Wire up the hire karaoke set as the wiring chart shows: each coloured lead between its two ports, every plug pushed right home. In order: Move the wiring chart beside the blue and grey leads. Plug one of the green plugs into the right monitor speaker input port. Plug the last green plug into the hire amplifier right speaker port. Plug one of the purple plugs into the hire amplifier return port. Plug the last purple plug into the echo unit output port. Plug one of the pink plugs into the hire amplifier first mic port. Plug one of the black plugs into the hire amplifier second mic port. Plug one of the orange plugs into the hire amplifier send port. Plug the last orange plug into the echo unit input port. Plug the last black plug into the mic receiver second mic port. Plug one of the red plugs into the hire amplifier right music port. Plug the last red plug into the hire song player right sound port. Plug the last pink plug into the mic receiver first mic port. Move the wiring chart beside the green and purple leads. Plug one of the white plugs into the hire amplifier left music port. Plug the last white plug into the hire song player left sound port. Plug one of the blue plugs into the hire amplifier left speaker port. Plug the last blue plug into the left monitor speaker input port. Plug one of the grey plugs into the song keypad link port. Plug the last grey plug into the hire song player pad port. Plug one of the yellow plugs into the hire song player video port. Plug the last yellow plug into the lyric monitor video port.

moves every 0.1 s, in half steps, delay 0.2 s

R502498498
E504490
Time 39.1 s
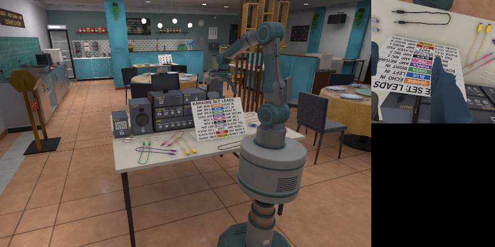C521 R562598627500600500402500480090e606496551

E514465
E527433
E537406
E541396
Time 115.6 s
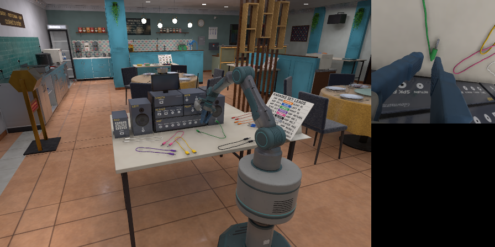C521 R531661666467594493415467460021e587555595

R485532495
R491522495
R496508494
R499500496
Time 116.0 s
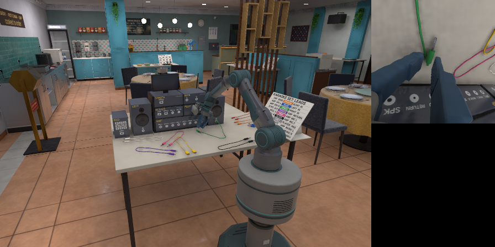C521 R525670666464593490416463461021e584560599

hold
hold
R497506497
R491516495502500501500
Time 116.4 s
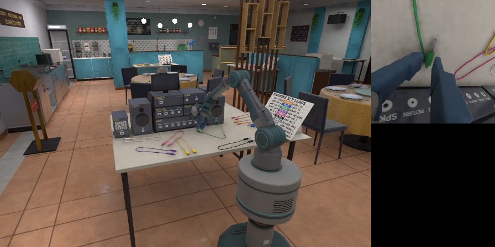C521 R525672666464593490416463461021e584561600

R489524494
R493522495
R499512497
hold
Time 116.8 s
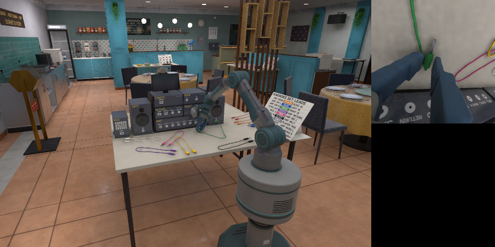C521 R523675665464593491416463461021e582562600

hold
R501502498499500502500
hold
hold
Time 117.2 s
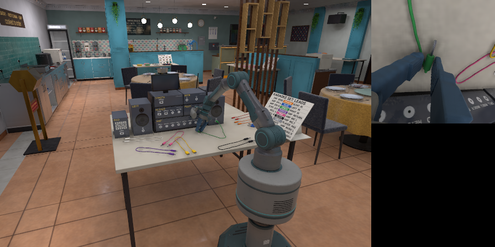C521 R523676665464593491416463461020e582563601

R503504499502500501497
hold
R501506498499500502500
hold
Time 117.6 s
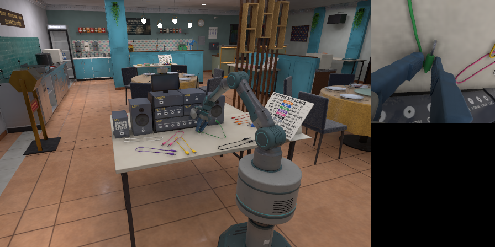C521 R523676665463593491416463461019e582563601

R501506498
R501506498500500500484
hold
hold
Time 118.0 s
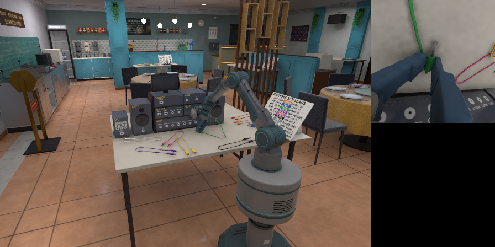C521 R523677665463593491416463461016e582563601

hold
hold
hold
R501502498500500500514
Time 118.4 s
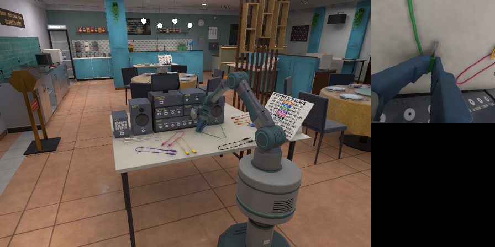C521 R523677665463593491416463461008e582563601

R501502498500500500508
hold
hold
hold
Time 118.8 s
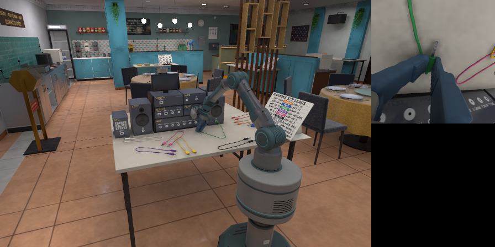C521 R523677665463592491416462461014e582563601

R503506499
R503508499
hold
R501510498501500503486
hold
R501508498
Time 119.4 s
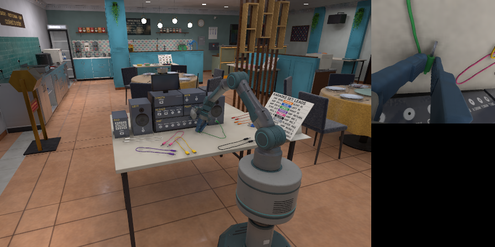C521 R523677665464593491416463461014e582563601

hold
hold
hold
R501496498
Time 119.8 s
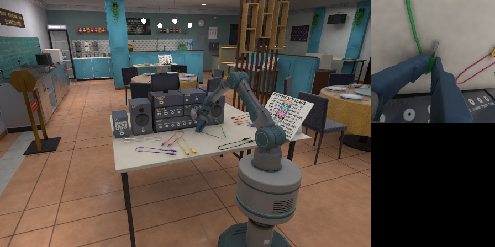C521 R523678665463592491416462461010e582563601

R501486498
R501474496500506500500
R503468492500512500500
R504472489500522500500
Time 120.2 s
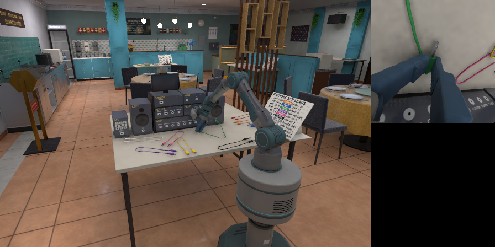C521 R522677665463592491416462461009e582563601

R507482485500528500500
R508486484500532500500
R507490483500536500500
R508490483500536500500
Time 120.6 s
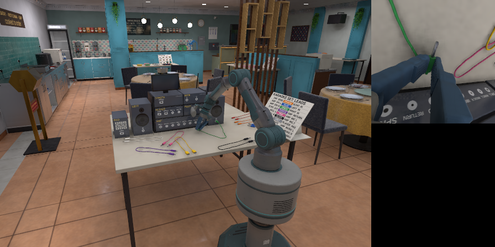C521 R523672663462592496411462474009e584558596

R509492483500536500500
R510490484500536500500
R511490485500536498500
R510490487500536498500
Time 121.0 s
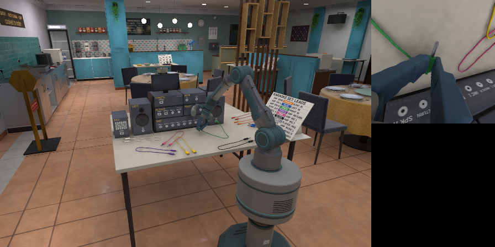C521 R524671660462592506408462498009e585552590

R510492488502538500500
R510494491502538499500
R512494492500536500500
R510496493500536500500
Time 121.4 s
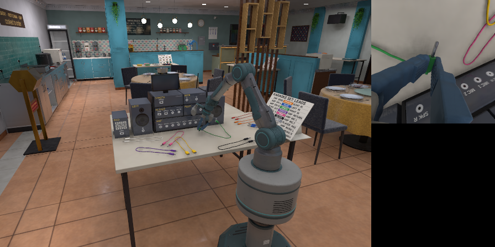C521 R526669657466593516410463523009e586548584

R510498493500536500500
R512498493500536500500
R513498494500536500500
R512498493502538499500
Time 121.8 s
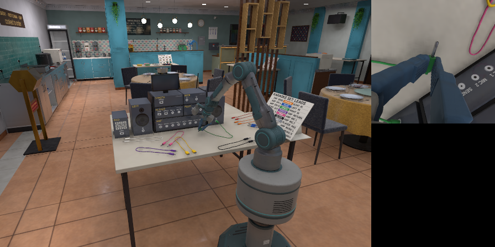C521 R528669656471593525419463546009e585546580

R513498494501538499500
R511496494500538500500
R512496495500538500500
R514498495500538500500
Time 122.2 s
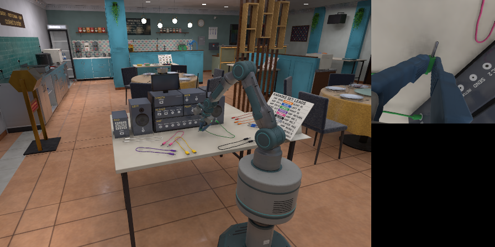C521 R530669655479592532434463565009e584545577

R513498494500538500500
R513500493500538500500
R514502493502536501500
R513504494500536500500
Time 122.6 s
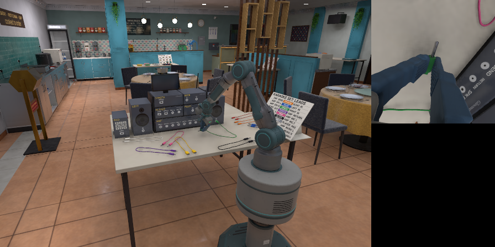C521 R532669654488593536454463581009e583544576

R512504493500538500500
R513506495500538500500
R513508494500536500500
R512510495500536498500
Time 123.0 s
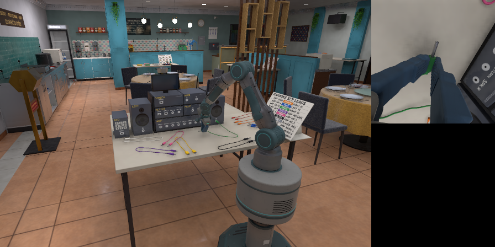C521 R534670653498592538477463590009e580545575

R510510494500534498500
R508510496500528500500
R508512497500522500500
R506514497500512500500
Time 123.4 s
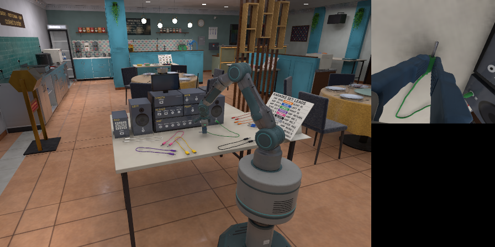C521 R537673652508592537501463593009e577547576

R502512498
hold
hold
hold
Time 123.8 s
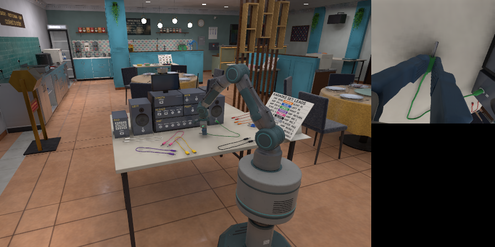C521 R537676652512592536511463592009e575549578

R502500500500502502500
R502502500
R503502497500500500500
R503500497
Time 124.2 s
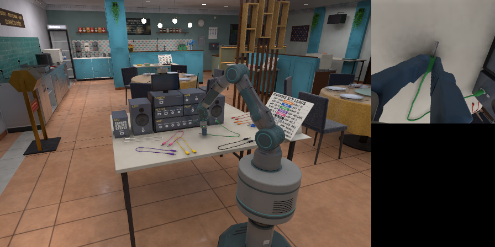C521 R537677652512593536512463592009e575549578

hold
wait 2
R502498498500500500514
R502498498500500500512
hold
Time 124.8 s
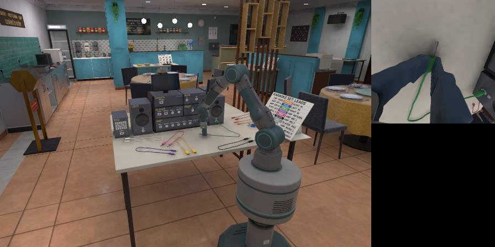C521 R537677652512592536511463592009e575549579

hold
hold
R502498500
R502494500
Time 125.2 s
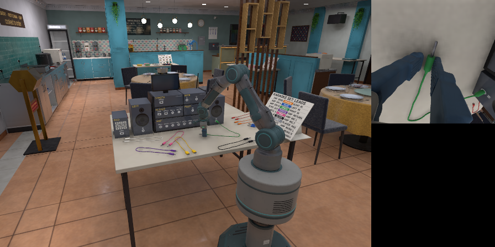C521 R537677652512593536511463592020e575549578

R502490500
R502488500
hold
hold
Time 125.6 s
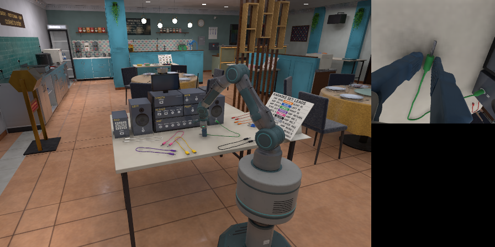C521 R537676652512593536511463592021e575549578

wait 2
R500484492
R499472484
R499466484500492500500
R499468488498484498500
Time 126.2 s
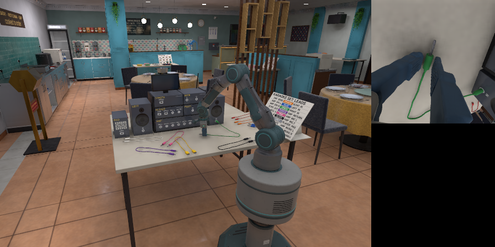C521 R537675651512593536511463592021e576548577

R503474493495476497500
R504480499495468497500
R504484504494464497500
R504484504494462496500
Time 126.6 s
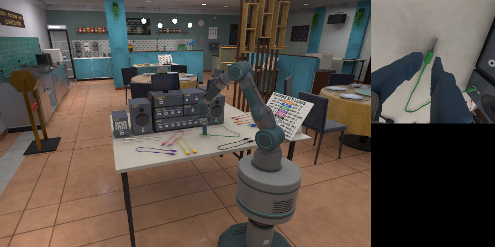C521 R537669649510593536501464593021e579545573

R504486504494462496500
R506486503494462495500
R506486503495462495500
R505486503495462495500
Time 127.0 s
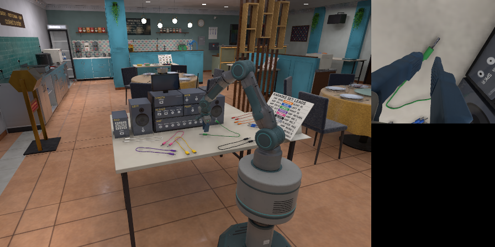C521 R537666650503594533474468591021e582543573

R505486504493462496500
R505486504493462495500
R505486503496462495500
R504488500495462497500
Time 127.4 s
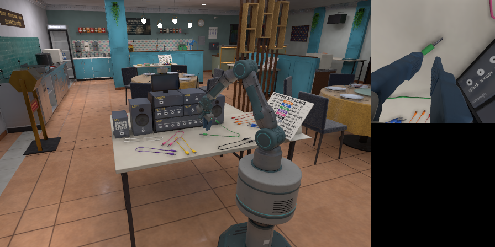C521 R538664651498596529449474582021e585542573

R504490501497462498500
R504492501498462499500
R501494499500462500500
R500496497503462500500
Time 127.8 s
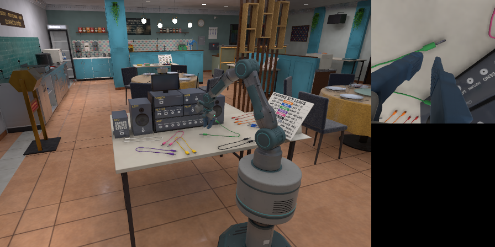C521 R539662651493597525427478565021e587542574

R500498497503460500500
R502498499503460501500
R500498500503462501500
R499496498504462503500
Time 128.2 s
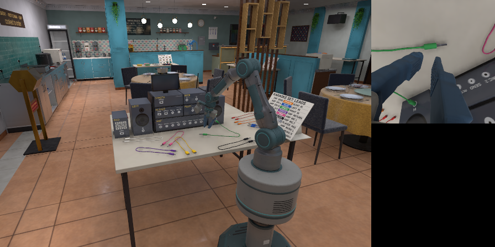C521 R538661651487596523412478542021e589541574

R499496498503462501500
R502496499503462501500
R500496498502460501500
R499496496502460502500
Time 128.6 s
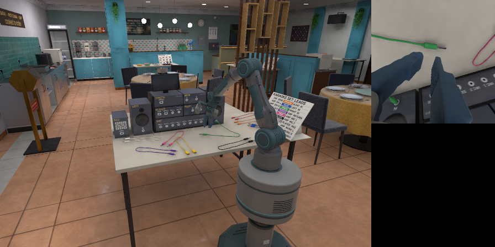C521 R538661652480596521404477515021e591541574

R500496496502462502500
R500498498502462502500
R500498498502462502500
R502500498502462504500
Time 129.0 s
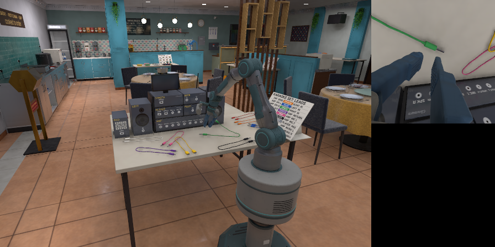C521 R538661651474595516404476487021e592541576

R502500498501462504500
R500502498499460506500
R501502498498460506500
R503502499498462506500
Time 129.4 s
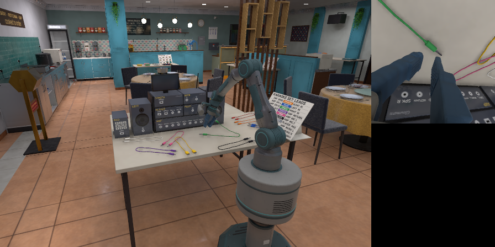C521 R538661651468594509412474461021e593542578

R503502499499462506500
R504502500498462508500
R504502501498462506500
R503504500498462506500
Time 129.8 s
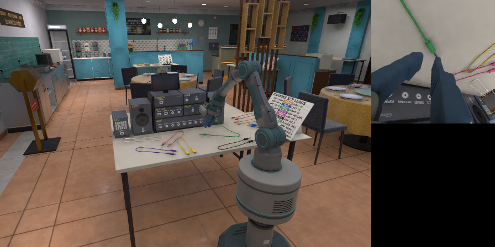C521 R538662651463593498428470438021e593545583

R503502500498462506500
R503502500497462506500
R503502500498462507500
R504504499498462507500
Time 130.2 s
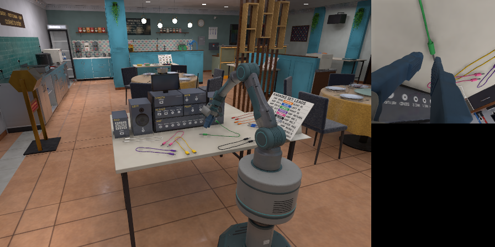C521 R538663652461591486449466421021e593549589

R503506498499464506500
R501508495499468505500
R501512493500474504500
R501516493499482503500
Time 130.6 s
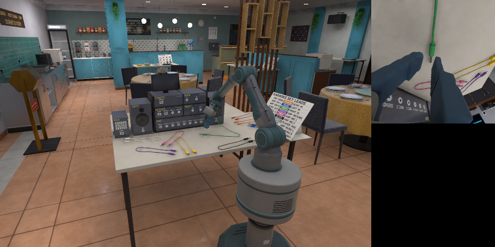C521 R539665652463589474475463411021e592554595

R501516491498490501500
R499514492
R500506494
hold
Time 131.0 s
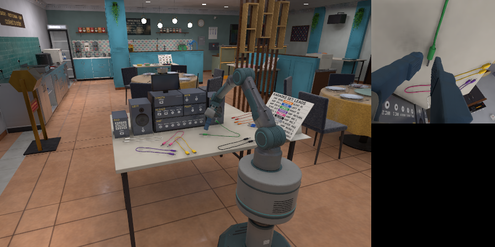C521 R538668651465588468488462408021e590557599

hold
hold
R501502496
R500508494502500499500
R501512491
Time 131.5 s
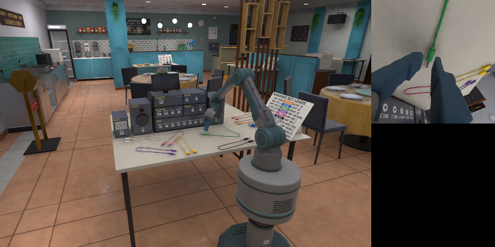C521 R538669650465588468489462408021e590558599

R501514491501500497500
R501516491
R501516489499500498500
R503512489499500498500
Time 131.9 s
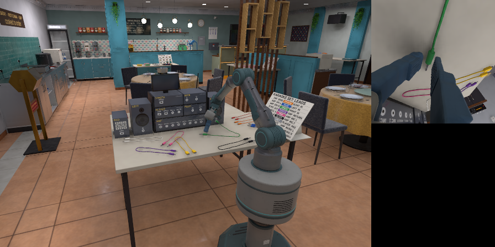C521 R538672649466589468488463408021e589558599

R501508491
R502506493
R501504496500500500495
hold
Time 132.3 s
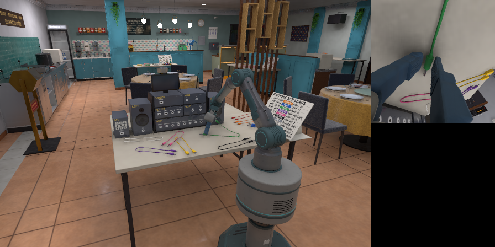C521 R538675647468589468488462408021e588558599

R502500499
R502502499
R502502499
hold
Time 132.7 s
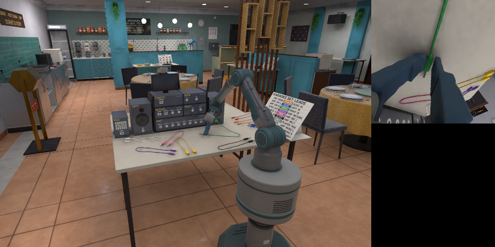C521 R538676647468589468488462408016e588559599

R501502497500500500484
hold
hold
R502500499
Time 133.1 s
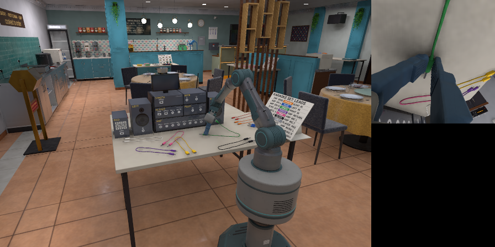C521 R538677647468589468488463408010e588559600

hold
hold
R502486499
R502472499502502499500
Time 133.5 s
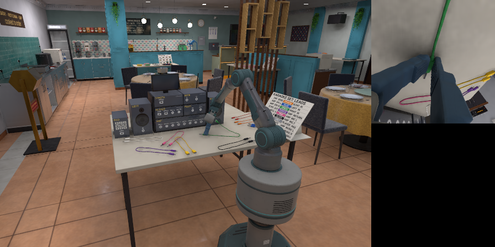C521 R538677647467589468488462408008e588559600

R501460502504508499500
R500462506505514496500
R500470513507520495500
R501480515507524495500
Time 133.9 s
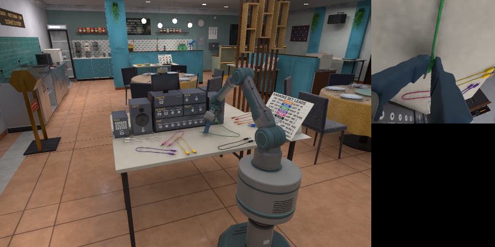C521 R538672647467590471484464408008e589556597

R501488517509528496500
R499492518511530495500
R500492518511530495500
R501488518510530494500
